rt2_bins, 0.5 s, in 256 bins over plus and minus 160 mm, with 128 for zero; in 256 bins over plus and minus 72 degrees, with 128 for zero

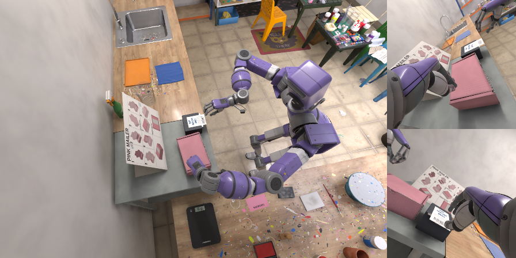R 562 -58 126, 61 10 -79, 78 12 61, 26, tips 15 26 124, 21 68 125, 4 67 125, -12 68 121. L 661 258 144, 9 -15 -98, -49 85 -18, 0, tips 14 -46 122, 22 -50 125, 5 -49 124, -13 -51 122. Base. Camera 660 516 1065, 0 -45 -89, -100 5 -3

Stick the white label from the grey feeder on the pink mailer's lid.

0 144 133 97 128 128 128 184 128 128 128 128 128 128 128 128 128 128 128 128 128 128 128 128 128 128 255 128 128 128 128 128 128 128 128 128 128 128 128 128 128 128
